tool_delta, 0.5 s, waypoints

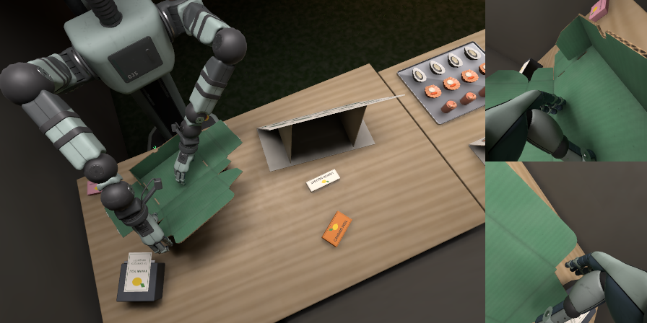R -281 762 86, -7 99 12, 47 14 -87, 81, tips 13 -11 103, 17 86 105, 3 89 105, -10 91 102. L -276 936 333, 0 100 -2, 46 2 89, 81, tips 14 7 102, 18 -89 104, 3 -89 106, -11 -90 102. Base. Camera 1732, -6 93 36, 100 6 0

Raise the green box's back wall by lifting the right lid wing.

R500500499499500500500t500500500i500503499m500500500r500500500 L495504484501500500500t499502501i500500500m501499499r500500500 B500500500
